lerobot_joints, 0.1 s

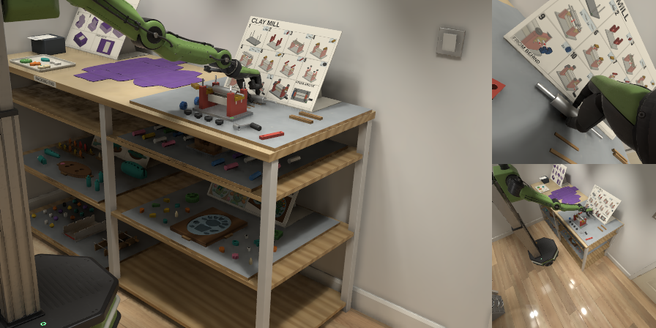R joints 47 6 27 -21 -13, 756 -248 32, 28 -22 -93, 96 13 26, 9, tips 16 30 124, 15 64 125, 6 45 63, -11 43 56. Torso joints 818. Base. Camera -697 -1829 652, 62 69 -38, 75 -66 3
{"j1.pos": 47.4, "j2.pos": 5.9, "j3.pos": 26.9, "j4.pos": -20.6, "j5.pos": -13.2, "grip.pos": 10, "thumb_x.pos": 15.7, "thumb_y.pos": 30.4, "thumb_z.pos": 124.0, "index_x.pos": 15.0, "index_y.pos": 64.3, "index_z.pos": 125.5, "middle_x.pos": 6.4, "middle_y.pos": 45.1, "middle_z.pos": 62.8, "ring_x.pos": -10.7, "ring_y.pos": 43.4, "ring_z.pos": 55.9, "t1.pos": 818.1, "forward.pos": 0.0, "left.pos": 0.0, "turn_left.pos": 0.0}

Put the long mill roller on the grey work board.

{"j1.pos": 47.4, "j2.pos": 5.9, "j3.pos": 26.5, "j4.pos": -20.3, "j5.pos": -13.1, "grip.pos": 12, "thumb_x.pos": 15.7, "thumb_y.pos": 27.8, "thumb_z.pos": 124.0, "index_x.pos": 15.0, "index_y.pos": 65.9, "index_z.pos": 125.0, "middle_x.pos": 6.4, "middle_y.pos": 45.1, "middle_z.pos": 62.7, "ring_x.pos": -10.7, "ring_y.pos": 43.5, "ring_z.pos": 55.8, "t1.pos": 818.0, "forward.pos": 0.0, "left.pos": 0.0, "turn_left.pos": 0.0}
